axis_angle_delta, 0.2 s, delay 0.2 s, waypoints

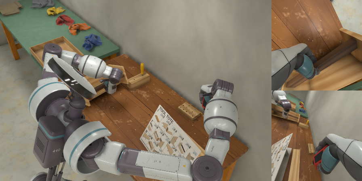R 747 -279 422, 3 2 -100, 57 82 3, 32, tips -1 31 149, 30 77 153, 8 89 155. L 576 499 155, 8 92 -38, -4 38 92, 13, tips 17 -43 153, 24 -76 153, 6 -77 154. Base. Camera -249 -894 1500, 47 58 -66, 77 -64 -1

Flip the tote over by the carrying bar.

right position: 0.0 0.1 0.1; rotation: 0.15 -0.63 0.76 0.3; gripper: 1.6; thumb: 1.8 4.4 -1.4; index: 0.0 -2.1 -0.9; middle: -0.1 -2.1 -0.8
left position: -0.3 -1.8 -2.4; rotation: 1.00 -0.01 0.00 8.0; gripper: 0.0; thumb: 0.8 -4.6 -2.5; index: 0.5 2.9 -1.3; middle: 0.1 1.6 -0.7
base: 0.0 0.0 0.0
